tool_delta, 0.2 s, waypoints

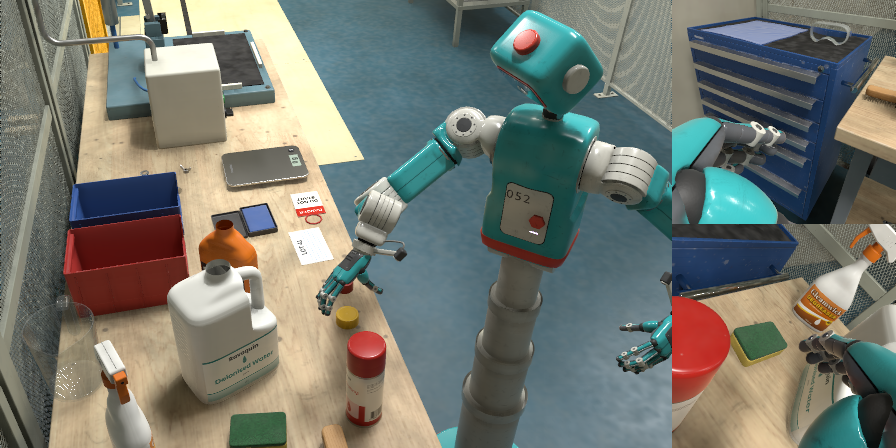R 34 792 838, 15 95 -26, -87 0 -49, 63, tips 10 -21 73, 14 83 73, 2 84 74, -8 84 71, -20 81 57. L 474 817 774, -77 57 30, 36 0 93, 63, tips 10 8 81, 14 -70 82, 3 -70 83, -8 -70 80, -19 -69 68. Camera 988, 0 60 80, 100 0 0

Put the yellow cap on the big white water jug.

R477489506494510515500t500500500i500500500m500500500r500500500l500501500 L500500500500500500500t500500500i500500500m500500500l500500500
